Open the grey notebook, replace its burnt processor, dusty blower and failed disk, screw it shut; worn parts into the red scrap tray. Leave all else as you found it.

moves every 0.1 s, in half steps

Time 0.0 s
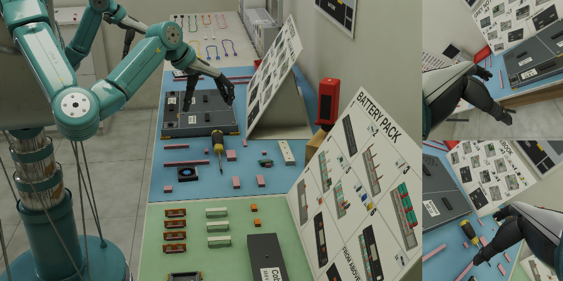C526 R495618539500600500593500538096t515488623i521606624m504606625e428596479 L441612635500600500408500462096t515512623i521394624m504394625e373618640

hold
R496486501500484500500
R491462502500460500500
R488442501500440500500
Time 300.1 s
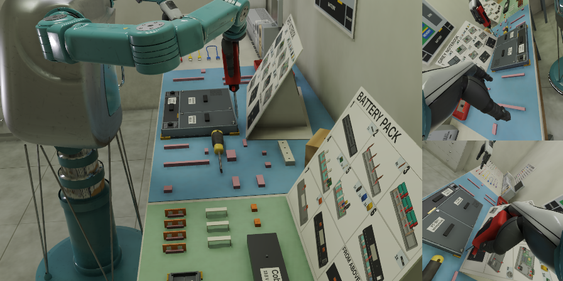C526 R513605571501600508513492599035t515513624i520563625m505564625e472564484 L465613684500600500434500575060t515506624i515404627m506457574e384578721

R500498497502500509500
R502500496504500515500
R502502496502500513500
R500504497
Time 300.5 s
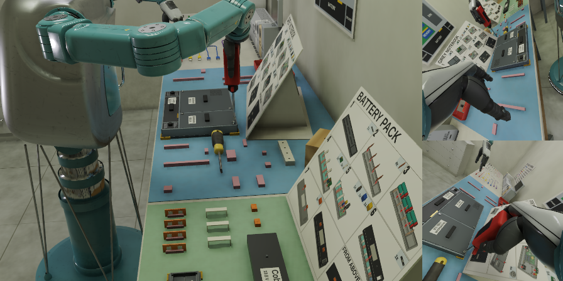C526 R513605570494599510513491599035t515513624i520563625m505564625e472565485 L465613684500600500434500575060t515506624i515404627m506457574e384578721

R499506498
R500508500
R500506500
R500504500
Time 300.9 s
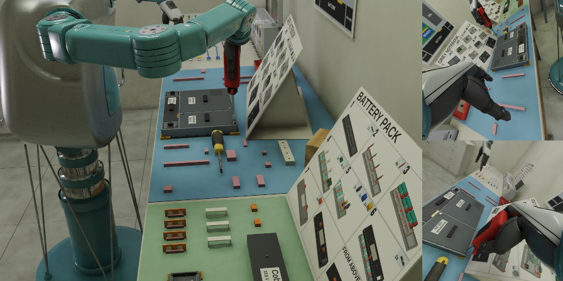C526 R513607570493599510513491599035t515513624i520563625m505564625e472566485 L465613684500600500434500575060t515506624i515404627m506457574e384578721

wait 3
R500502500
R500506500
R499510498
R499512498
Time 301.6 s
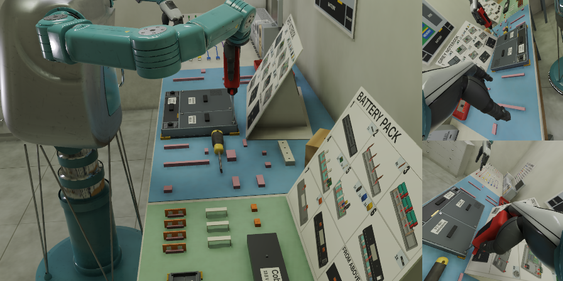C526 R513607570494599510513491599035t515513624i520563625m505564625e472566485 L465613684500600500434500575060t515506624i515404627m506457574e384578721

R500512500499500498500
R500512500498500497500
R499514498499500496500
R500514497499500496500
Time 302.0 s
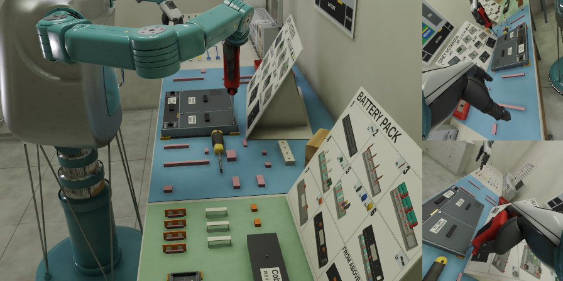C526 R513607570496599510513491599035t515513624i520563625m505564625e472566484 L465613684500600500434500575060t515506624i515404627m506457574e384578721

R500512497498500494500
R500512497498500494500
R499514498498502494500
R500512497498502494500
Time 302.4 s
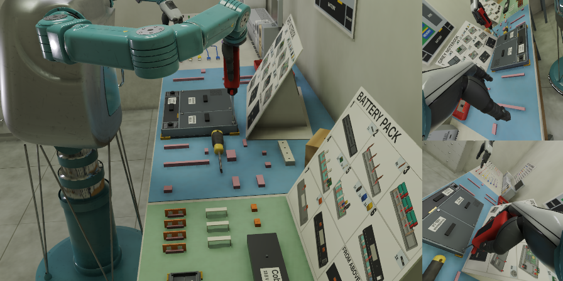C526 R513607570500600509514491599035t515514624i520564625m505564625e472566483 L465613684500600500434500575060t515506624i515404627m506457574e384578721

R500512497
hold
R502514499499500498500
hold
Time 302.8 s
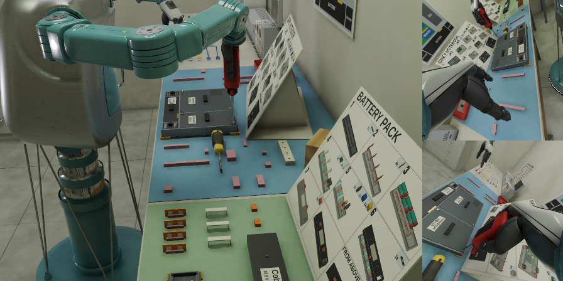C526 R513607570501600509514491599035t515514624i520564625m505564625e471566483 L465613684500600500434500575060t515506624i515404627m506457574e384578721

hold
hold
hold
hold
